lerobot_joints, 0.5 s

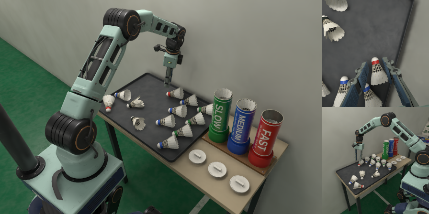R joints -5 51 -4 71 16 59 63, 644 80 105, 0 19 -98, 94 35 7, 39. Torso joints 280. Camera -214 -517 845, 60 46 -66, 56 -82 -6
{"j1.pos": -4.6, "j2.pos": 50.6, "j3.pos": -3.5, "j4.pos": 71.5, "j5.pos": 15.8, "j6.pos": 58.5, "j7.pos": 63.5, "grip.pos": 28, "t1.pos": 279.8}

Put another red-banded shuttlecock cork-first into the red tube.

{"j1.pos": -4.2, "j2.pos": 54.8, "j3.pos": -2.9, "j4.pos": 72.5, "j5.pos": 16.6, "j6.pos": 53.1, "j7.pos": 61.9, "grip.pos": 28, "t1.pos": 279.8}
